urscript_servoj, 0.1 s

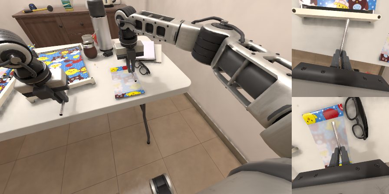R joints 90 16 -85 55 -95 92 -139, 590 -117 61, 7 0 -100, -2 -100 0, 8. L joints 98 42 -97 105 -97 81 -117, 483 163 60, 24 0 -97, -1 -100 0, 8. Torso joints 231. Camera 116 -26 365, 66 -23 -72, -33 -94 0
servoj([1.5734, 0.2739, -1.4776, 0.9622, -1.6661, 1.5993, -2.4336]) # right
rq_move(236) # right
servoj([1.7126, 0.7401, -1.6927, 1.8353, -1.6965, 1.4053, -2.0410]) # left
rq_move(236) # left
set_torso([0.231])

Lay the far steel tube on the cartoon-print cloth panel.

servoj([1.5416, 0.2268, -1.4911, 0.8952, -1.6810, 1.5596, -2.4443]) # right
rq_move(242) # right
servoj([1.7200, 0.7358, -1.6873, 1.8365, -1.6882, 1.4146, -2.0372]) # left
rq_move(240) # left
